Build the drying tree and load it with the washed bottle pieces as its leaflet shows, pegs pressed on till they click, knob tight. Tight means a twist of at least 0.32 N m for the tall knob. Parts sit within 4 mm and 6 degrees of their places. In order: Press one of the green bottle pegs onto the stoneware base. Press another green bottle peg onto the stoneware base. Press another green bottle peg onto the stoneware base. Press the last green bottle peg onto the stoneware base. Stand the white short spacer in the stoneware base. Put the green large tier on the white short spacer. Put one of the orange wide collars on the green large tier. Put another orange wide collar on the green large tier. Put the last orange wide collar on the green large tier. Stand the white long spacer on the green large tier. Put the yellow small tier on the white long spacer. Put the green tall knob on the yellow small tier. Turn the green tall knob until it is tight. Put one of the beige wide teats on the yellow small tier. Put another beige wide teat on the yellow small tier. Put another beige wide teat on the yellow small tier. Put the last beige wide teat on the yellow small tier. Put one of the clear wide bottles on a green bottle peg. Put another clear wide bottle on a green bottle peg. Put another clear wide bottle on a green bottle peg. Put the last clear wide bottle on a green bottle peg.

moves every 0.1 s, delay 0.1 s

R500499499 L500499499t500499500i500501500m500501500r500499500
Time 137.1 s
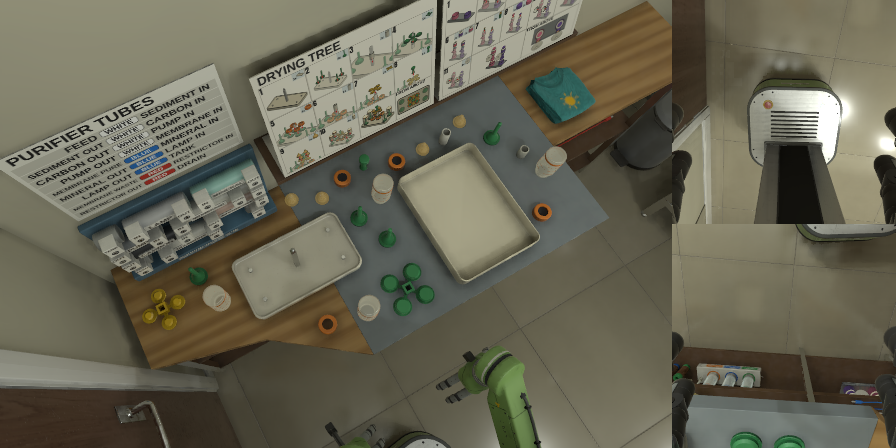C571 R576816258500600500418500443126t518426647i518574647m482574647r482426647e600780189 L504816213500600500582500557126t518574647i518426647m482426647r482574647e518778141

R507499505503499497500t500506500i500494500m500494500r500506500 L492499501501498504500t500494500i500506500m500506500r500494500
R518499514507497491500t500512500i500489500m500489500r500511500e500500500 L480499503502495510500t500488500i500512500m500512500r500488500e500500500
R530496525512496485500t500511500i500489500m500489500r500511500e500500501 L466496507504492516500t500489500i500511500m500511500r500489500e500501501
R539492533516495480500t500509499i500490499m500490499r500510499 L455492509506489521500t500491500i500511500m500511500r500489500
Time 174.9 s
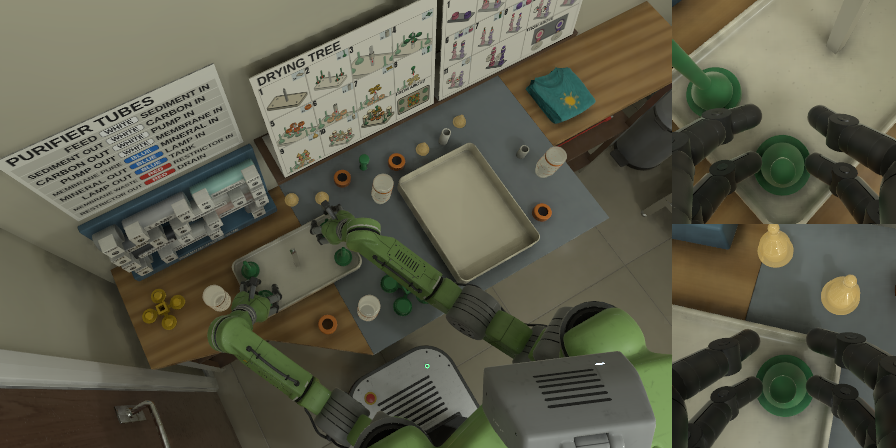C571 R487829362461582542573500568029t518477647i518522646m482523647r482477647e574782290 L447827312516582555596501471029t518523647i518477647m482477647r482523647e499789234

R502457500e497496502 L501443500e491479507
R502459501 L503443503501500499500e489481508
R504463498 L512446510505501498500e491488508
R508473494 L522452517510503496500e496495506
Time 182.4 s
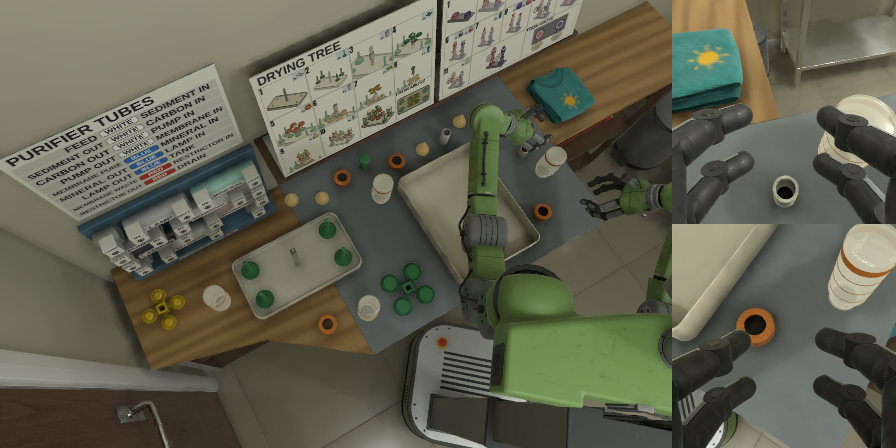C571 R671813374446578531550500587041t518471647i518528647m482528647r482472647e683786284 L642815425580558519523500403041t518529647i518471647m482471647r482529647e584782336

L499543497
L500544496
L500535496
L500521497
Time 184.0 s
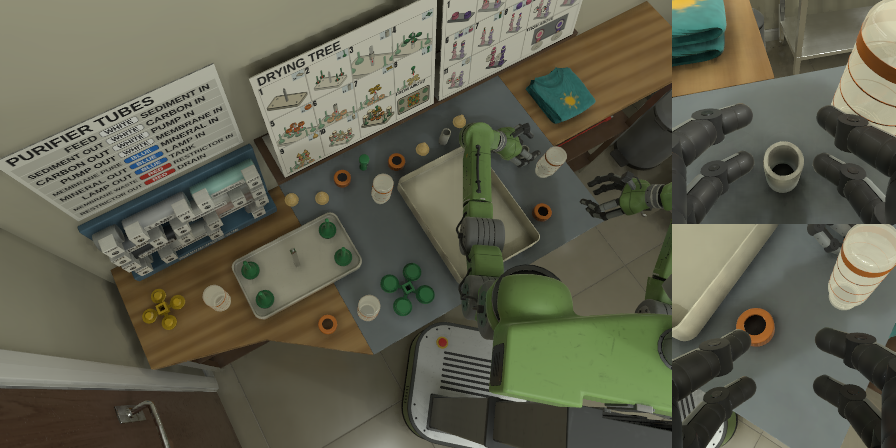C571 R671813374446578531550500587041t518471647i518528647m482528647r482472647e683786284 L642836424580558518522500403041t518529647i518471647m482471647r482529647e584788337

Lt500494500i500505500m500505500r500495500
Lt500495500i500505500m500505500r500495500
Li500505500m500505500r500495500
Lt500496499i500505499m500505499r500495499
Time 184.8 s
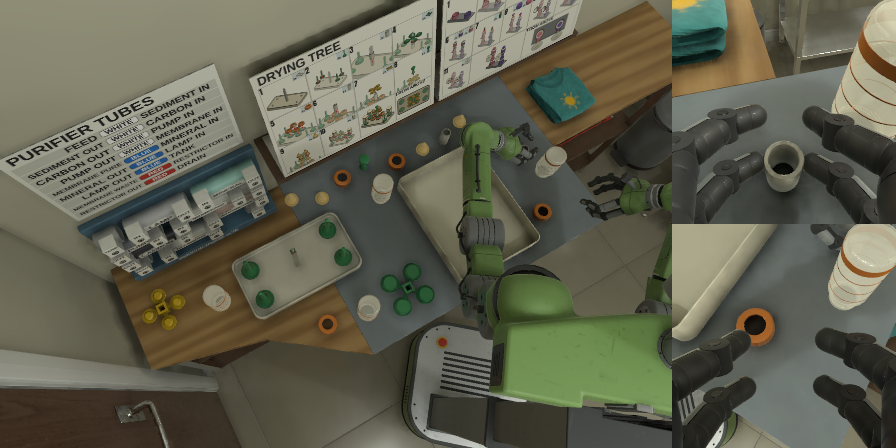C571 R671813374446578531550500587041t518471647i518528647m482528647r482472647e683786284 L641836424580558518522500403023t518519646i518481647m482479647r482521647e584787337

L500474498
L501460498r500498500
L500451497r500497500
L499444492500498500500
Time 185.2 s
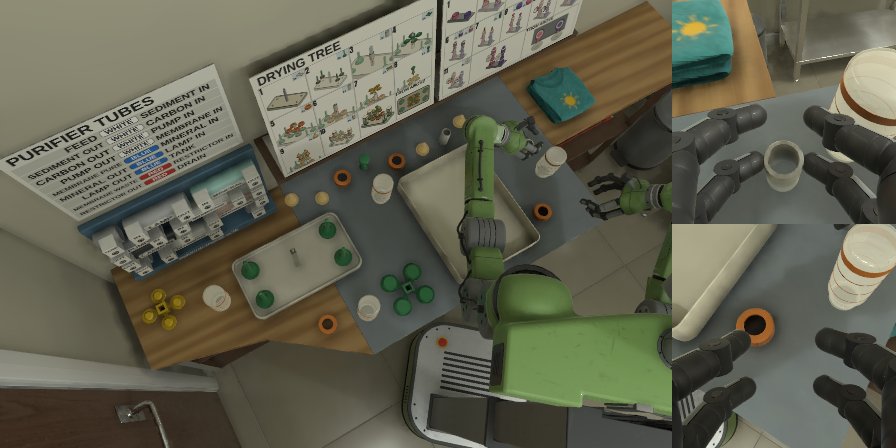C571 R671813374446578531550500587041t518471647i518528647m482528647r482472647e683786284 L641821424580558519523500403023t518520647i518481647m482479647r482520647e584784335

L497443486500495499500m500503499r500497499
L497448478500491499500
L498456472500489500500
L499468473500490500500r500497499
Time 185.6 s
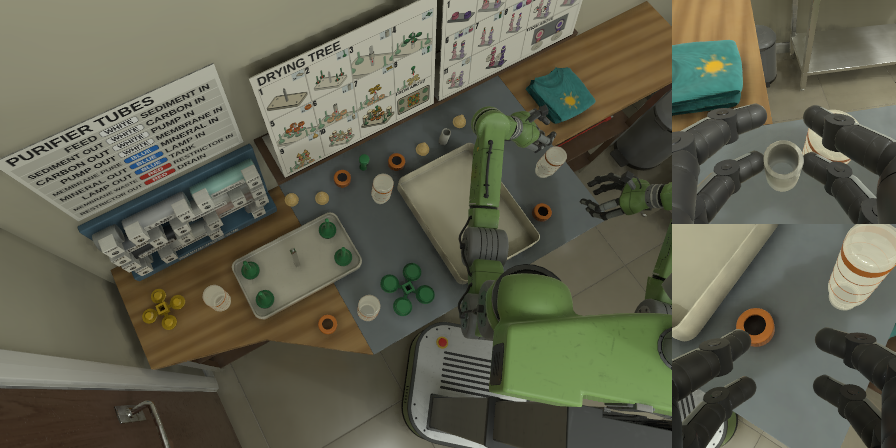C571 R671813374446578531550500587041t518471647i518528647m482528647r482472647e683786284 L640802418577557527532501405023t518520647i518481647m482480647r482520647e584782328

L500480479500492500500m500503499
L500491489499495499500
hold
Lm500504499
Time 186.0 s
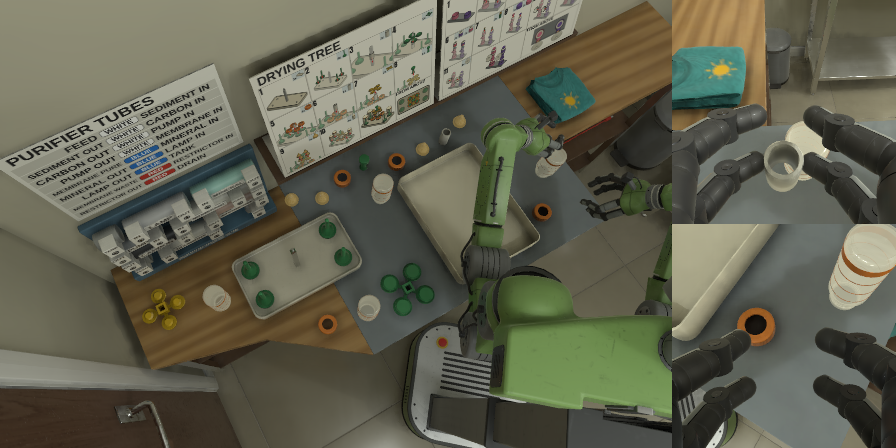C571 R671813374446578531550500587041t518471647i518528647m482528647r482472647e683786284 L640795411574557535542500409023t518520647i518481647m482480647r482520647e584784318

hold
hold
Lr500496498
L500499497m500504498
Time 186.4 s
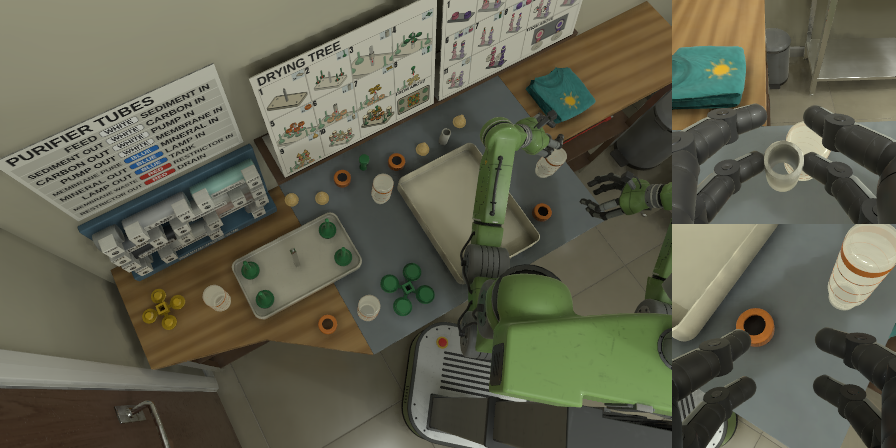C571 R671813374446578531550500587041t518471647i518528647m482528647r482472647e683786284 L640795412575557534542500409023t518520647i518481647m482480647r482520647e584784318

L500500497
hold
Lm500504499
hold
hold
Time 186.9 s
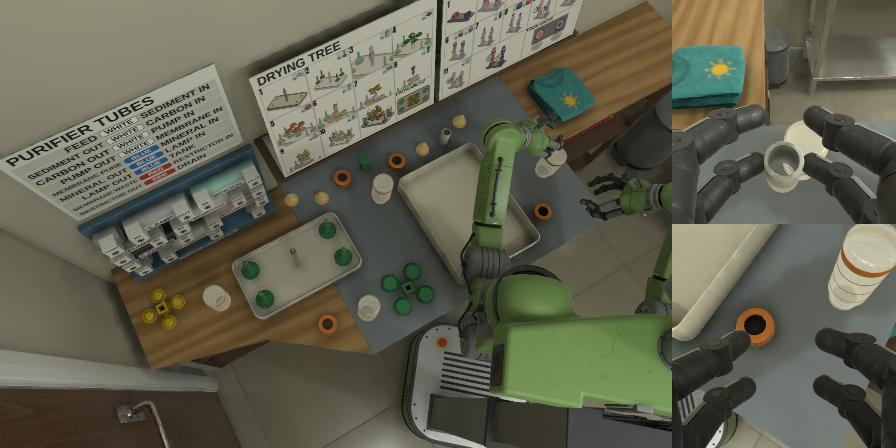C571 R671813374446578531550500587041t518471647i518528647m482528647r482472647e683786284 L640795411575557534542500409023t518520647i518481647m482480646r482520646e584784317

B499502503
Lr500495499 B494507511
B487514524
B479522537
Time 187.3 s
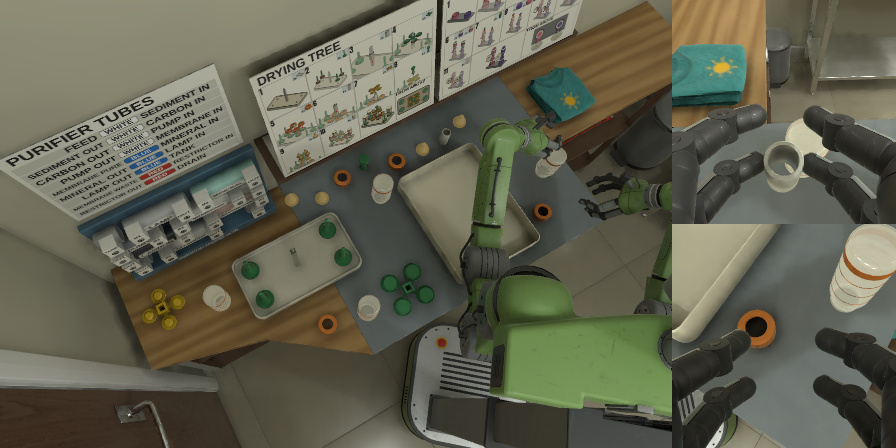C571 R669813374445578531549500587041t518471647i518529647m482528647r482472647e681786284 L638796411574557535543500410023t518520647i518481647m482480646r482520646e582784316

B473529549
Lm500505500 B467535559
B462539568
Lr500495499 B457543575
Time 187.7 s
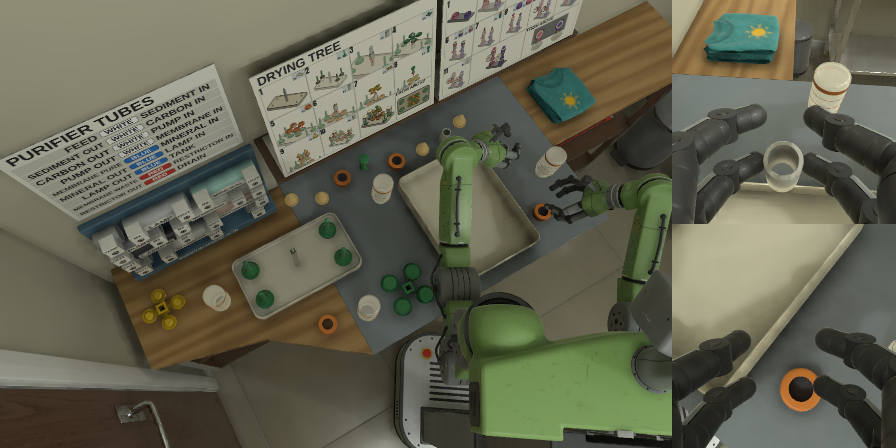C571 R640813371442578523537500593041t518471647i518528647m482528647r482472647e664786282 L604795403569557544554500416023t518520647i518481647m482480647r482520646e561784301

B455545579
Lm500505498 B454546581
R500499498 Lr500495499 B454546581
B456544578
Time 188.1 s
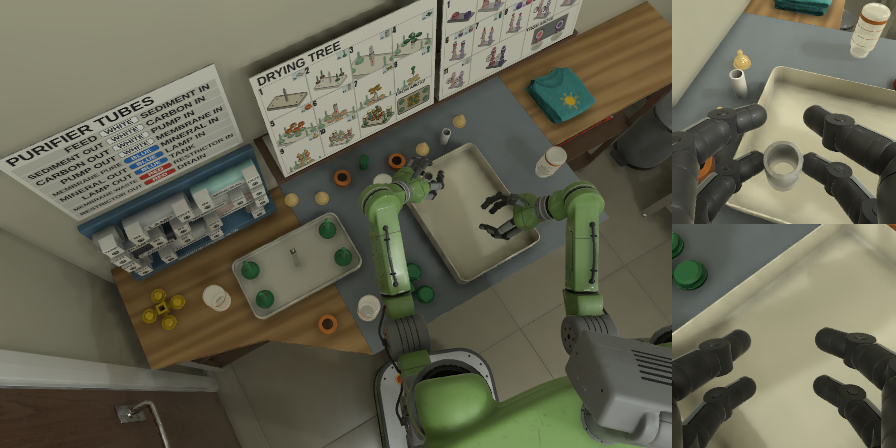C571 R593813356438578510516500599041t518471647i518528647m482528647r482472647e636786275 L551795380558557558571500430023t518520647i518481647m482480647r482520647e532784272

L501499499500500501500m500505498r500495499 B459542573
B463538566
B468533557
B474527546
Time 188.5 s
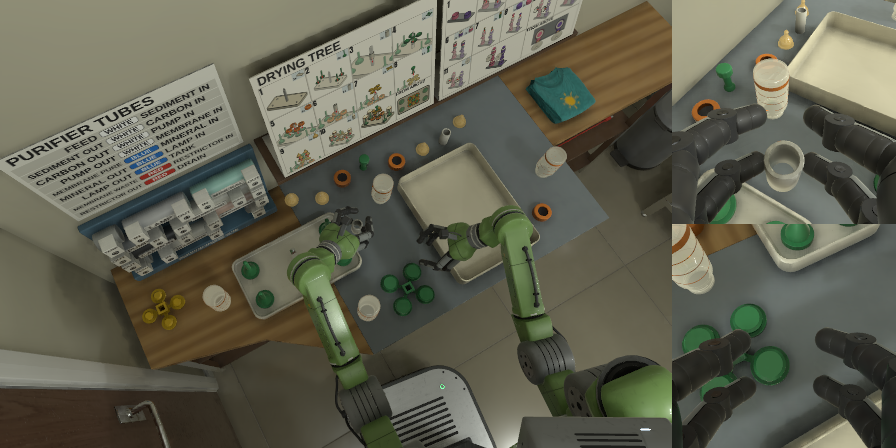C571 R551813333438578497495500600041t518471647i518528647m482528647r482472647e611786264 L505795347544557569584500446023t518520647i518481647m482481647r482520647e510784238

B481520534
B489513522
hold
Lr500494498
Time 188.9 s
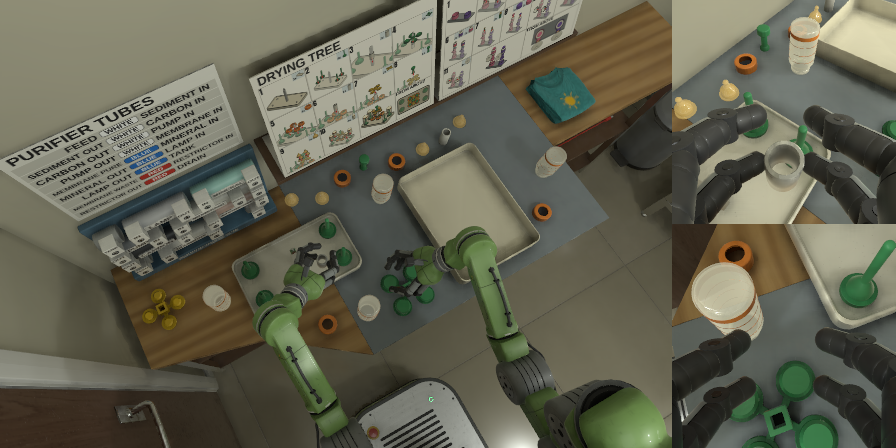C571 R534813317438578491484500599041t518471647i518528647m482528647r482472647e600786256 L486795326536557574590500455023t518520647i518481647m482481646r482520647e502784219

hold
hold
Lr500494498
hold
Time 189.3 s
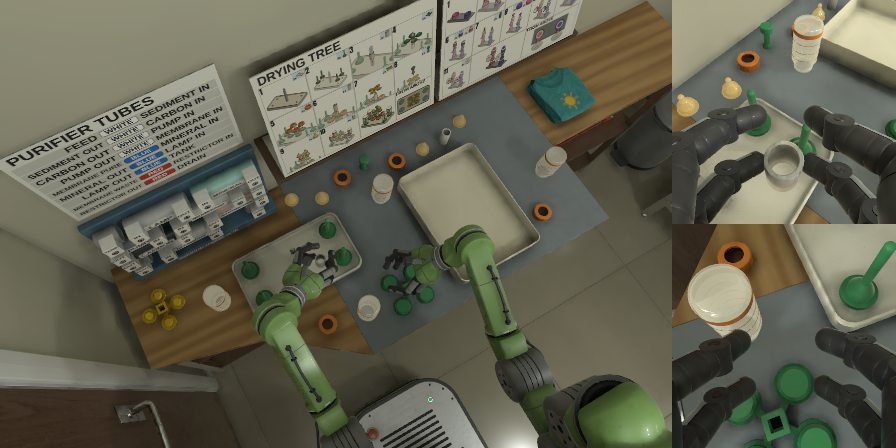C571 R534813319438578490484500599041t518471647i518528647m482528647r482472647e600786256 L486796328536558573590500456023t518520647i518481647m482480647r482520647e502784219

hold
hold
hold
hold
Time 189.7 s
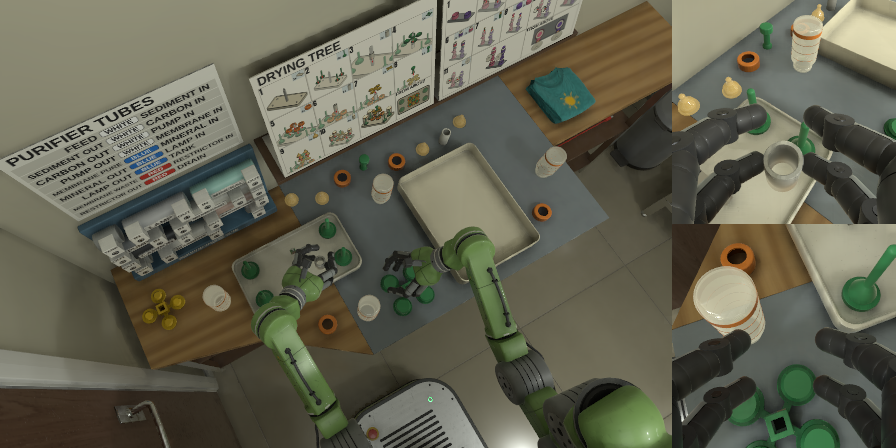C571 R533813318438578490484500599041t518471647i518528647m482528647r482472647e600786255 L486795327536557574590500456023t518520647i518481647m482480647r482520647e502784219

Lm500506499
hold
hold
R503504498500497500500 L494494501500494500500m500506498
